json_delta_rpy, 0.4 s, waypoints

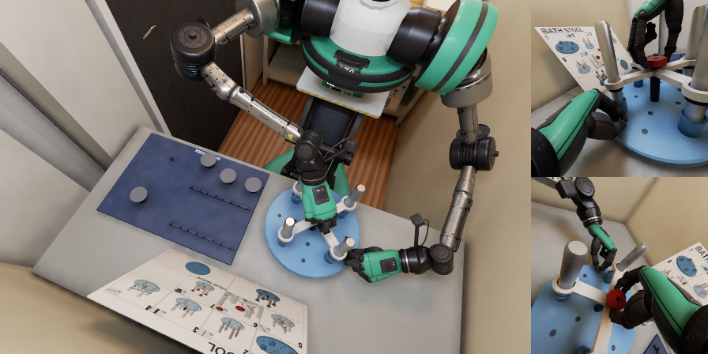R 441 83 132, -2 3 -100, 72 69 1, 36, tips 13 20 124, 24 72 126, 6 70 125, -10 42 56, -22 42 51. L 472 202 38, -13 -55 -83, -74 61 -29, 0, tips 16 -45 123, 23 -51 125, 6 -48 123, -10 -43 56, -22 -42 51. Base. Camera 715 36 804, -42 -17 -89, -43 90 2

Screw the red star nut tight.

{"right": {"position": {"x": 0.6, "y": 1.9, "z": -1.2}, "rotation": {"roll": -1.1, "pitch": 0.8, "yaw": -46.4}, "grip": 0.22, "thumb": {"thumb_x": 5.5, "thumb_y": 13.5, "thumb_z": -2.1}, "index": {"index_x": -0.9, "index_y": -8.7, "index_z": -1.4}, "middle": {"middle_x": 0.0, "middle_y": -5.3, "middle_z": -1.3}, "ring": {"ring_x": 0.0, "ring_y": 1.0, "ring_z": 0.1}, "little": {"little_x": 0.4, "little_y": 0.0, "little_z": -0.2}}, "left": {"position": {"x": -1.0, "y": 1.0, "z": -6.4}, "rotation": {"roll": 0.2, "pitch": 0.5, "yaw": 0.0}, "thumb": {"thumb_x": 1.6, "thumb_y": -15.7, "thumb_z": -7.2}, "index": {"index_x": -2.2, "index_y": 9.0, "index_z": -3.9}, "middle": {"middle_x": -0.9, "middle_y": 5.7, "middle_z": -1.9}, "ring": {"ring_x": -0.4, "ring_y": 0.5, "ring_z": 0.1}, "little": {"little_x": 0.5, "little_y": 0.1, "little_z": 0.3}}, "base": {"forward": 0.1, "left": 0.1, "turn_left": 0.0}}
